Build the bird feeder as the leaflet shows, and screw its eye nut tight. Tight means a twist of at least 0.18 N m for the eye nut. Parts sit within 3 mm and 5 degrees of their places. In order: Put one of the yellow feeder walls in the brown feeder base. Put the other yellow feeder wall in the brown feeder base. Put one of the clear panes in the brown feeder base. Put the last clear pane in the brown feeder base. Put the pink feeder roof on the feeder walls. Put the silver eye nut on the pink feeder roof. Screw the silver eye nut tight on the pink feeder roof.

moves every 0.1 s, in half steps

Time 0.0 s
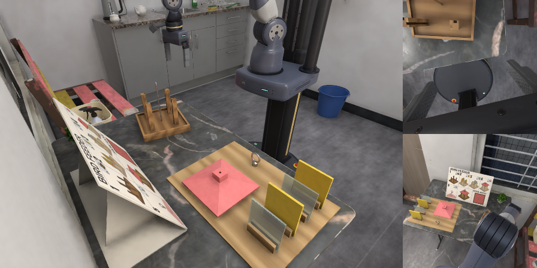C535 R471580498500600500432500574110e537471515

hold
B502504500
B507514500
B514527500
B520539501
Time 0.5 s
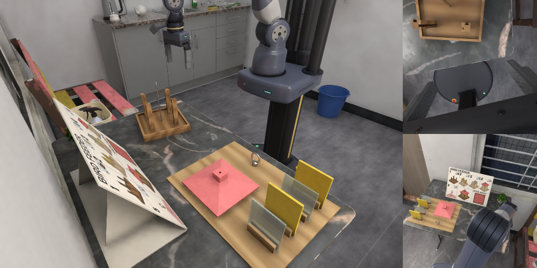C535 R473580490500600500432500574110e539471508

B523547501
R501500498 B525551500
B526551500
B524548501
B520539501
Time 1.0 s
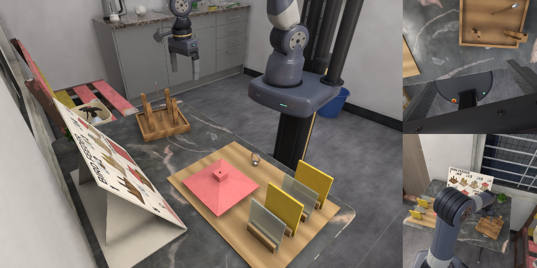C535 R482581460500600500432500573110e547471480

B514528500
B507515500
hold
hold
hold
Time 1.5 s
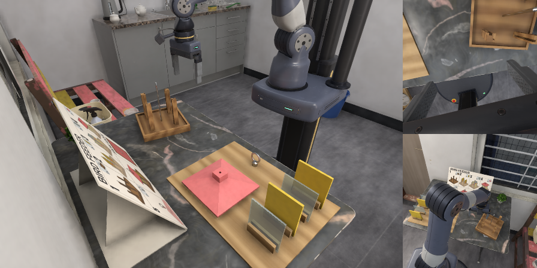C535 R483581455500600500432500573110e549471472

hold
R515502484500508500460
R532504466500518500460
R546506447500526500460
R556506435500534500460
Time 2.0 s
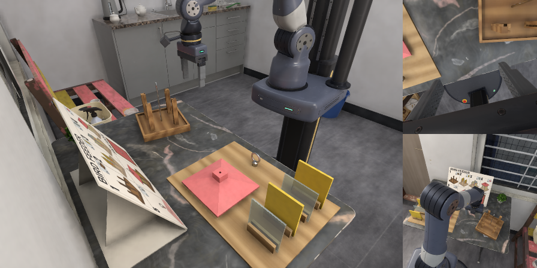C535 R491582446500600500444500583082e552470470

R564506428500536500460
R567506428500536500460
R567508428498536499461
R564508428497536500500
R564508428498536499500
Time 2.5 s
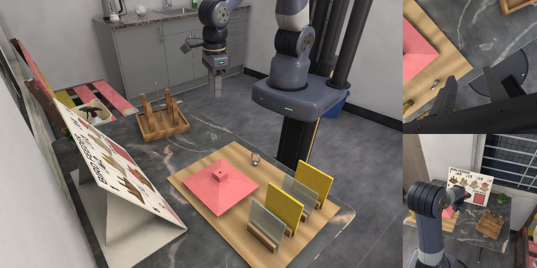C535 R508584427500600500475500597037e559469464

R565506427498536499500
R567510428498536499500
R568512429498536499500
R566512429498536499500
R567510428500538500500
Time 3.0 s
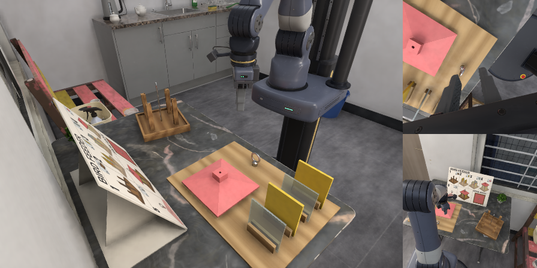C535 R526587407500600500509500600030e563470457

R568508426500538500500
R567506428498536499500
R564506428498536499500
R561508428498536499500
R561510428498536499500
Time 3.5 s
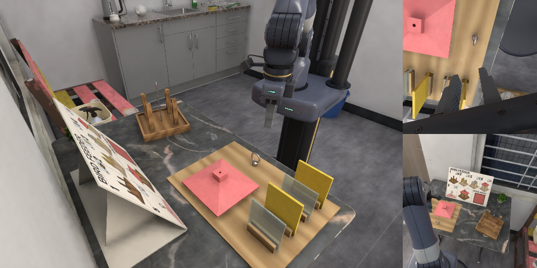C535 R544589387500600500542500591030e567472446

R563510430498536499500
R563508430498536499500
R563510430497536500500
R561516431498536499500
R558526436498536499500
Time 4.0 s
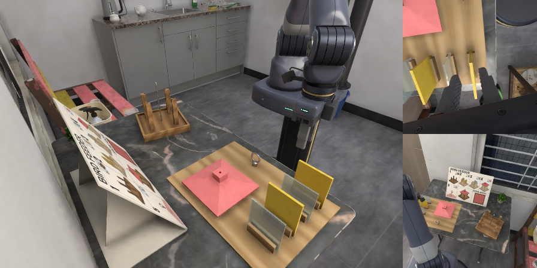C535 R561593368500600500570500572030e573478433

R544538451500528500500
R530546468500518500500
R516544482498510499500
R509534492
R504516498
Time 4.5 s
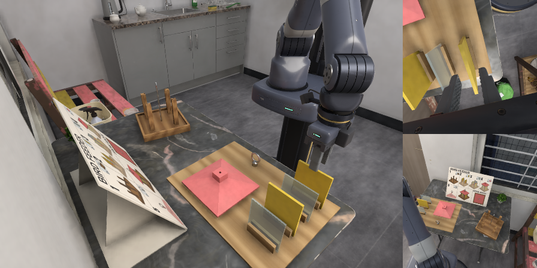C535 R568604361500600500578500562030e575486422

hold
hold
R499498502
hold
hold
R498498503
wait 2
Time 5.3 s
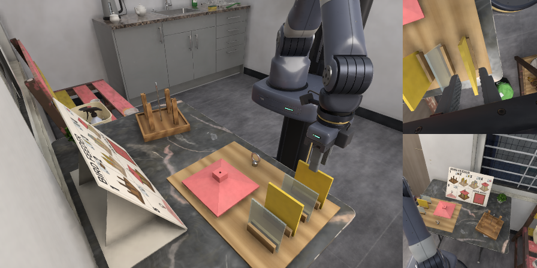C535 R567604361500600500578500562030e575486421

R500498503
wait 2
R499514502500500500486
R499528502
R496536502
R496532502
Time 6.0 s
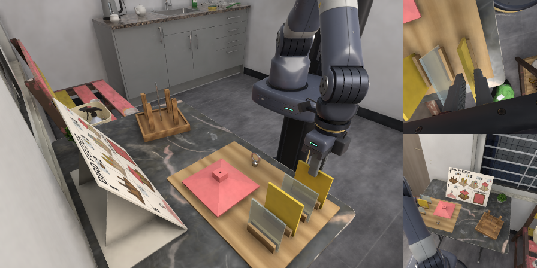C535 R567610361500600500578500562016e574488419

R499520502
hold
hold
R499498502499500502484
hold
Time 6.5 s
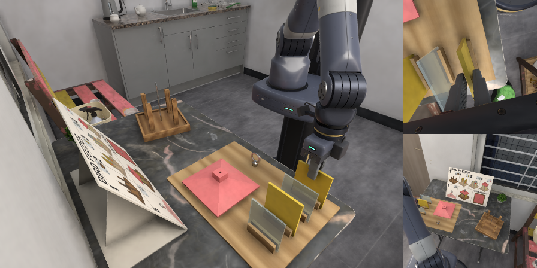C535 R567612361500600500578501562008e574490417

hold
hold
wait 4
R499474502
R499446502
R499420504
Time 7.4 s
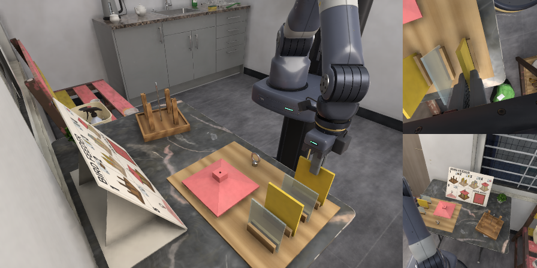C535 R567606361500600500578500562005e575487420

R497402508500498500500
R486396517500492500500
R472402529500486500500
R457418542500480500500
R444438552501476498500
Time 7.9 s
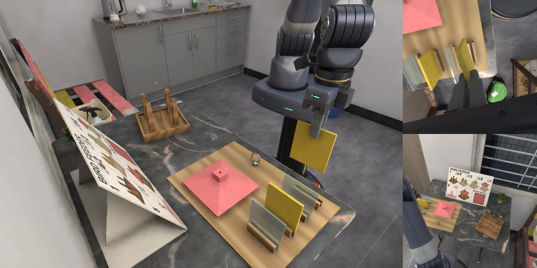C535 R561581367500600499572501570005e574476437

R434458565501474498500
R426470572502472501500
R426478574500474503500
R425482576500474500500
R425484576500474500500
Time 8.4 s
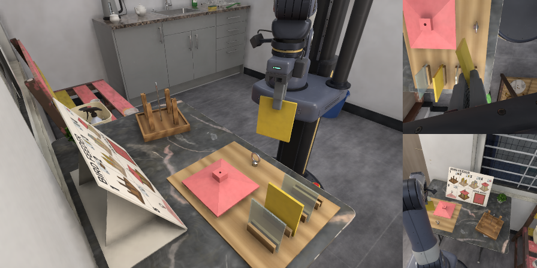C535 R542573385500600499552501585005e570470452

R424484575502474501500
R425482573502474501500
R424484575502474501500
R425484573502474501500
R425484573502474501500
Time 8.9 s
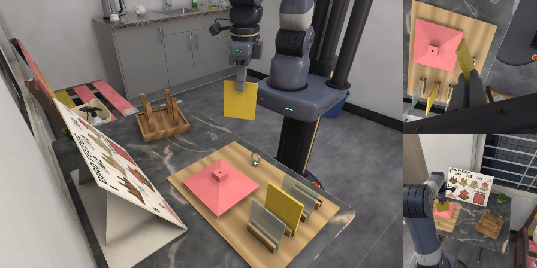C535 R522569405500600499530500595005e568468462

R425484573499474502500
R424486575499474502500
R424482575502474501500
R423478572502472501500
R424478570502472501500
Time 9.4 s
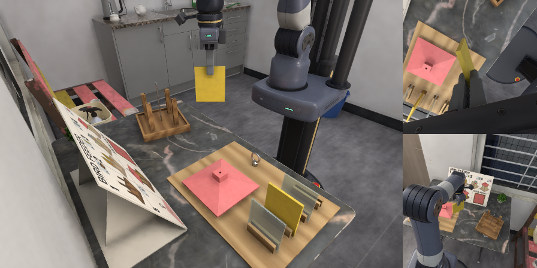C535 R501564424500600499505501600005e564467467

R423482572502474501500
R423484572502474501500
R426486574502474501500
R426488574502474501500
R425490576500474500500
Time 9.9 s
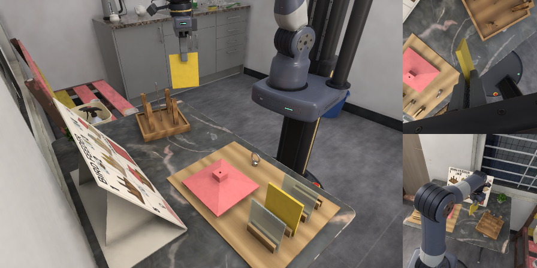C535 R481560444500600499480501598005e555469470

R430494577500474500500
R433496579502476501500
R430496580502482501500
R429498581502488501500
R430498577
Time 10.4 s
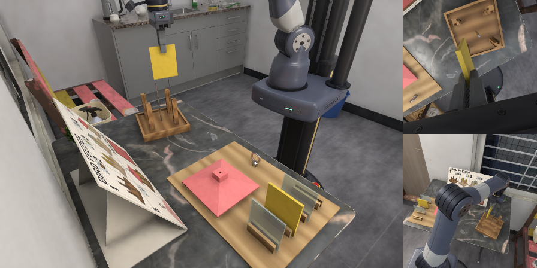C535 R461559465501600499462501593005e542474475

R431502575
R443526562
R456554549
R475572526
R491572505
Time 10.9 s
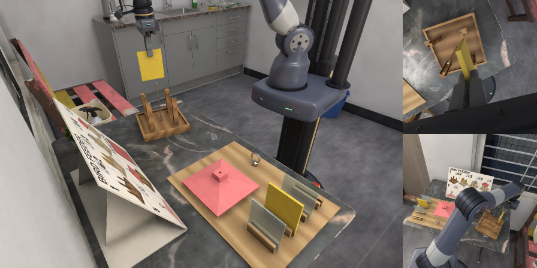C535 R447569480501600500462501592005e528483480

R500560497
R501542498
R502522501
hold
hold
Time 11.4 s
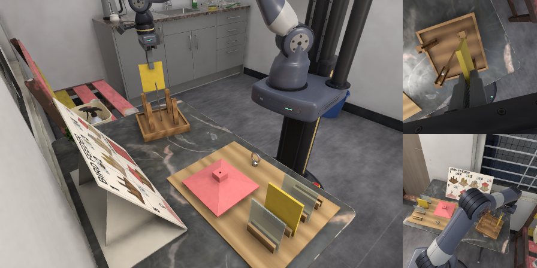C535 R447579480500600500462500592005e525485480

hold
hold
R501498498
R504498498
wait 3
R500504500498498499500
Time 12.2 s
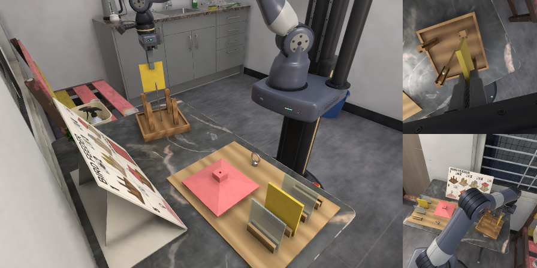C535 R447578479500600500462500592005e525485480

R500510500
hold
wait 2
R502500501
hold
hold
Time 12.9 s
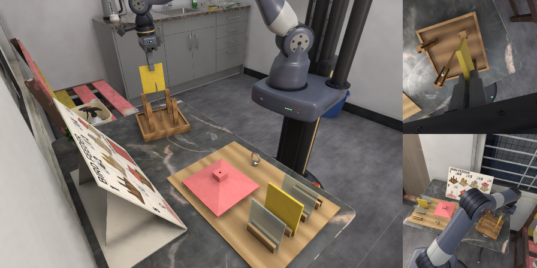C535 R447580480501600499461501592005e524486480

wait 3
R502498501
R502500501
R502502501
R503504500
R503506500
R502508501
R502508501
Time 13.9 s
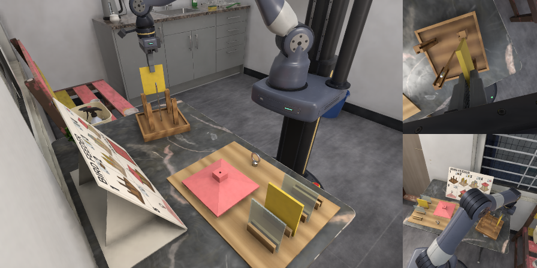C535 R447582480501600499461501592005e523486480

R502508501
hold
hold
hold
R503502500
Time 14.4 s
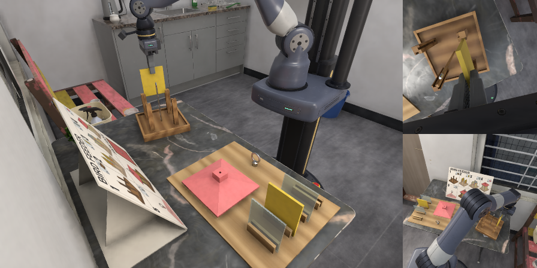C535 R447583480501600499461501592005e523486480

R503506500
R503510500
R503512500
R503512500
R502510501500500500500
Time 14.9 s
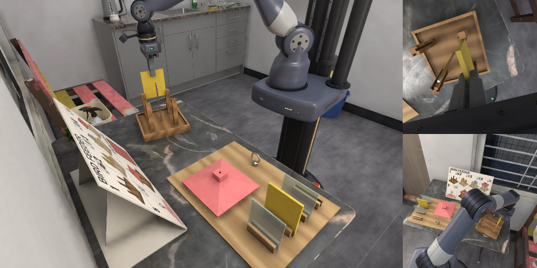C535 R447586480500600499461501592005e522487480

R501510498
R501510498
R501510498
R503510500
R501510498
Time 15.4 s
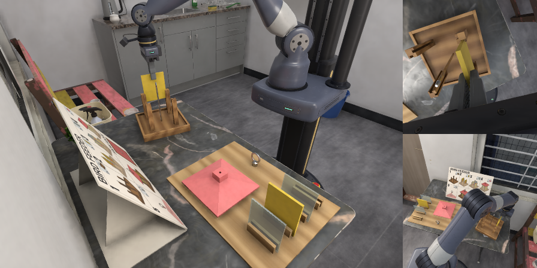C535 R447589480500600500461500592005e521488480

R501510498
R501510498
R501510498
R501512498
R501512498
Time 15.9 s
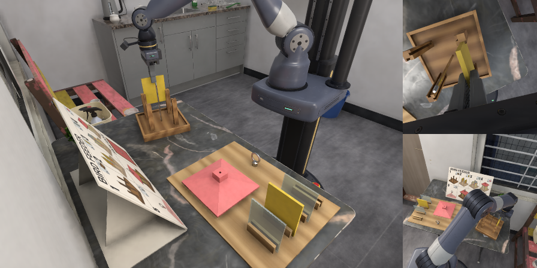C535 R447593479500600500461500592005e520489480

R501510498
R501510498
R501510498
R501510498
R501510498
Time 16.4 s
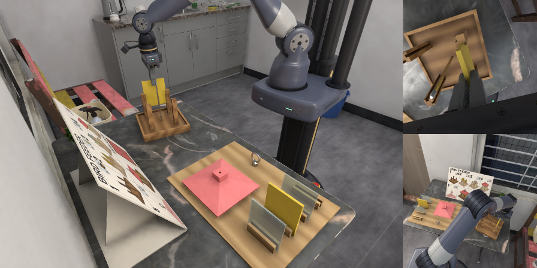C535 R447596479500600500461500592005e518491480

R501510498
R501512498
R501512498
R501510498
R501510498
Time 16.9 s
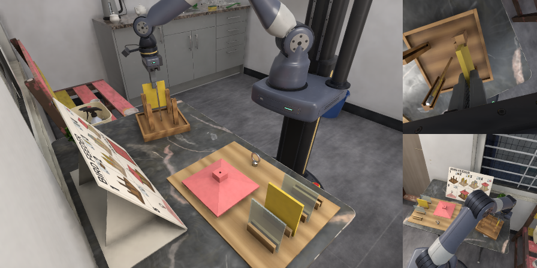C535 R447599479500600500461500592005e517492480

R501510498
R501510498
R501510498
R503512500
R503510500
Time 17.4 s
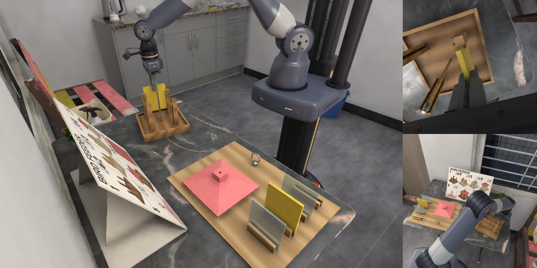C535 R447602479500600500461500592005e516493480

R503510500
R501510498
R501510498
R501510498
R501510498
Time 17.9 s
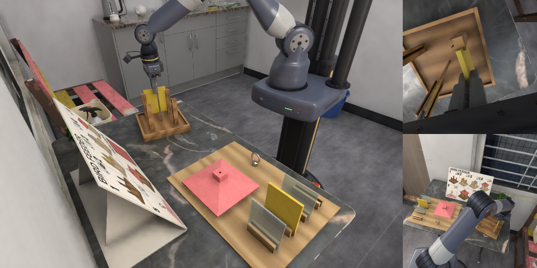C535 R447605479500600500461500592005e515494480

R501510498
R501510498
R501510498
R501510498
R501510498
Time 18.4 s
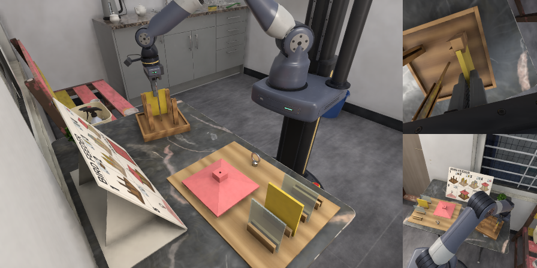C535 R447608479500600500461500592005e513496480

R501510498
R501506498
R500498500
R501498498
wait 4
R501498498500500500519
hold
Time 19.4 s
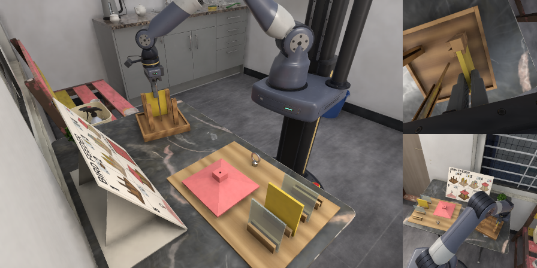C535 R447609479500600500461500592012e513496480

hold
hold
R502500501
hold
hold
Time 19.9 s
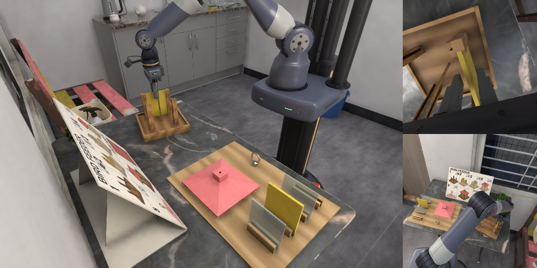C535 R447609479500600500461500592024e513496480

R502494501
R502476501
R502452501
R501424498
R501408498
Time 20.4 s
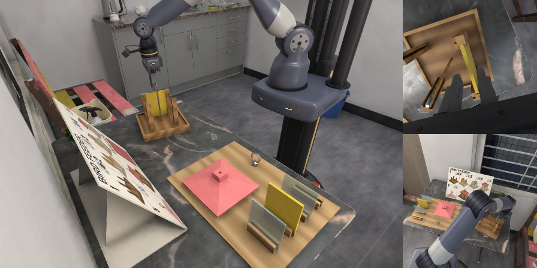C535 R447596479500600500461500592024e517492480

R504400495
R510402487500502500500
R527428463500508500500
R545460436500514500500
R555488424500520500500
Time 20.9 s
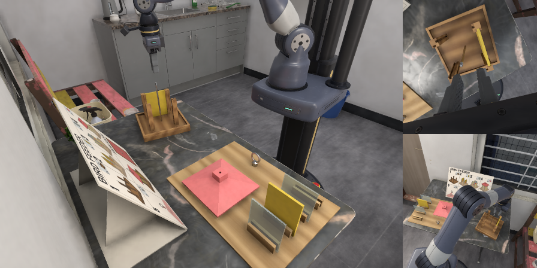C535 R454578469500600500468500595024e529482476

R557502420500522500500
R559508422498524499500
R559508422498524499500
R557508420500524500500
R559510419500524500500
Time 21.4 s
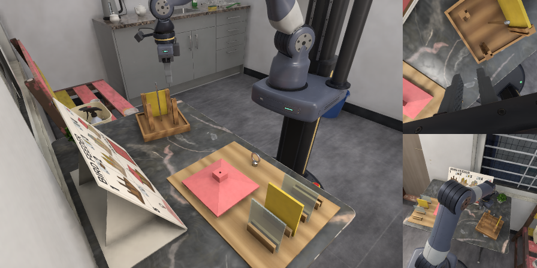C535 R469580447500600500491500600024e538477468

R557510418498524499500
R556508419498522499500
R557506418500524500500
R559506419500524500500
R559508419498524499500
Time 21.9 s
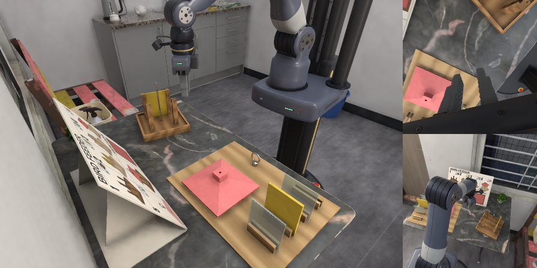C535 R485583425500600501513500599024e545475460

R557508418497524500500
R556508419497524500500
R559508422498522499500
R556508422498522499500
R556506419500524500500
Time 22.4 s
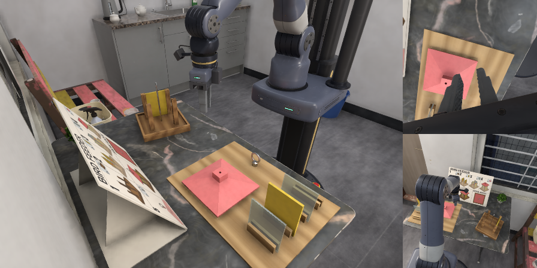C535 R500585403500600500534500594024e550476451

R557506418500524500500
R557508420498524499500
R559510422498524499500
R556508422498524499500
R557506420498524499500
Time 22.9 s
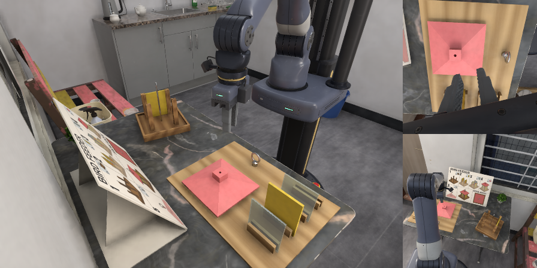C535 R516588381500600500555500584024e554479439

R557506420500524500500
R557506420499524502500
R559506419497524500500
R559508419498524499500
R557512418498522499500
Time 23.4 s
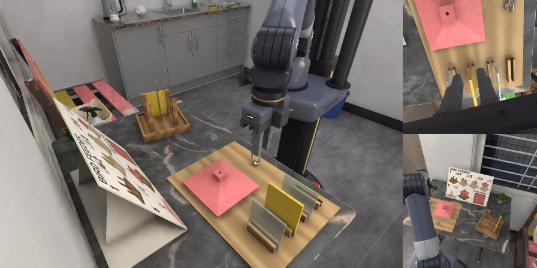C535 R532590358500600500572500569024e559486426

R555520424498518499500
R550530430500514500500
R539542447500508500500
R528548464
R516544480
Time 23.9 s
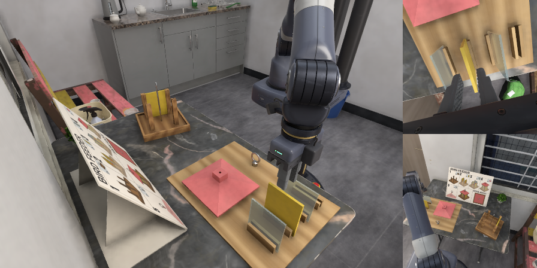C535 R543600343500600501578500563024e563497413

R509534492
R504518498
hold
hold
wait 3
R499498504
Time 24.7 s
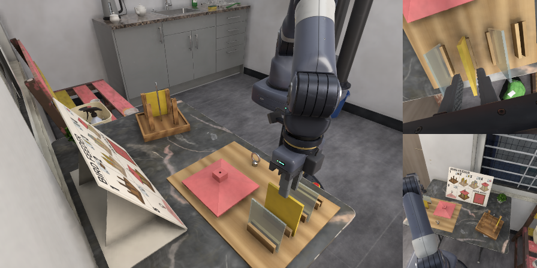C535 R543604342500600500578500563024e563500411

R498498506
hold
hold
hold
R499512502500500500492
R499528502
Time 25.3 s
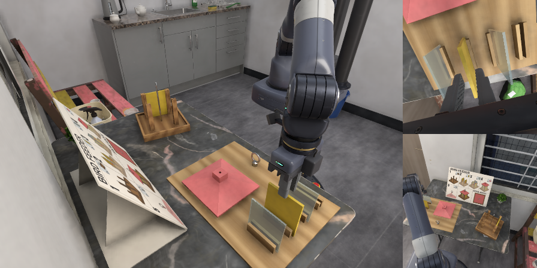C535 R543606342500600500578500563016e563500410

R498534503
R496530502
R496518502498500499500
R499506502
hold
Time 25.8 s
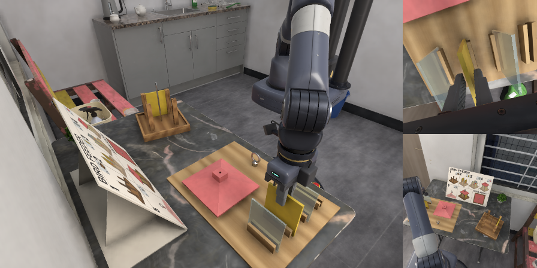C535 R542612342500600500578500563016e561503408

R502498501499500502484
hold
hold
hold
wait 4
R500474503
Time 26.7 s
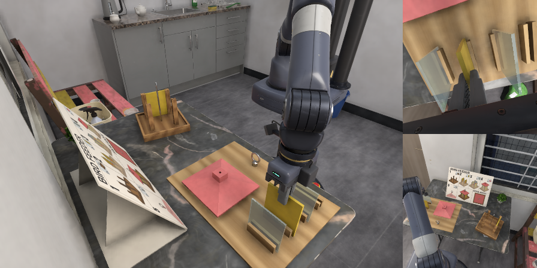C535 R543612342500600499578501563005e562503408

R500446503
R499418504
R497406510
R487400523
R476410537
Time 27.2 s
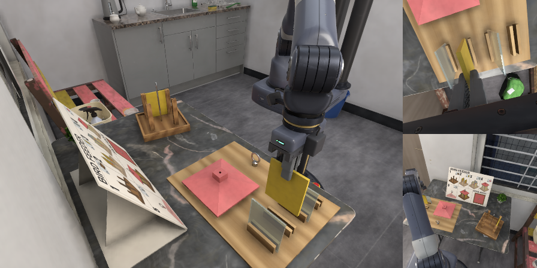C535 R541591344499600499578501563005e563493416

R460432555501490498500
R449454569501478498500
R442472577500470500500
R441484578502470501500
R439488582502470501500
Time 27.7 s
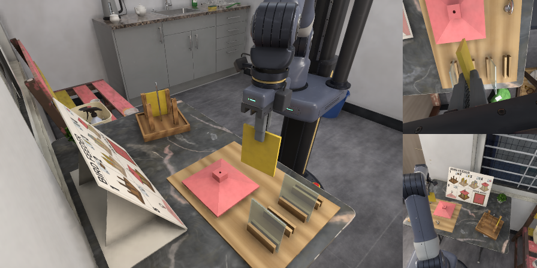C535 R528580362500600499564500577005e559483430

R440488583500468500500
R443488582500468500500
R446488582500470500500
R443488582502470501500
R440490583502470501500
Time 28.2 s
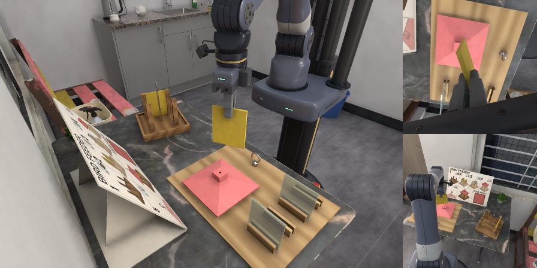C535 R512577383500600499539501592005e556477443

R437490583500468500500
R439488582500468500500
R440486583502470501500
R441484581502470501500
R443486580502470501500
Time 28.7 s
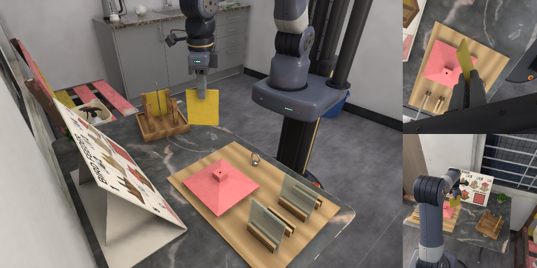C535 R495574405500600499511501599005e552474453

R439486581500468500500
R440486583500468500500
R440488583502470501500
R439488582502470501500
R439488581500470500500
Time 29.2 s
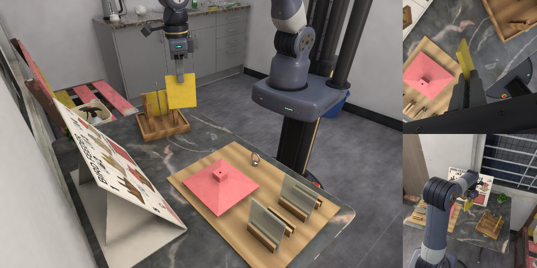C535 R479571427500600500482500598005e546474462

R440488583500470500500
R439490584502470501500
R440500580502478501500
R442514574
R454532558
